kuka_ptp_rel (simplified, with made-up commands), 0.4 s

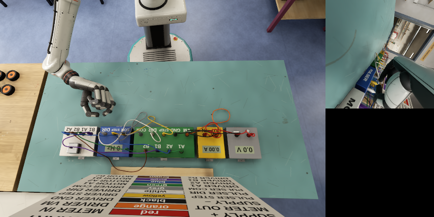R joints 42 53 76 -70 -96 0, 764 -269 85, 95 13 -28, -14 99 -1, 2, tips 24 50 154, 25 84 157, 9 62 105, -14 57 93, -30 55 85. Torso joints 495. Base. Camera 984 15 774, -32 -2 -95, 8 100 -5

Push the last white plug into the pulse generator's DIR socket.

PTP_REL {A1 0.71, A2 -1.34, A3 1.86, A4 -0.08, A5 -0.61, A6 -0.35}
GRIP(1.9)
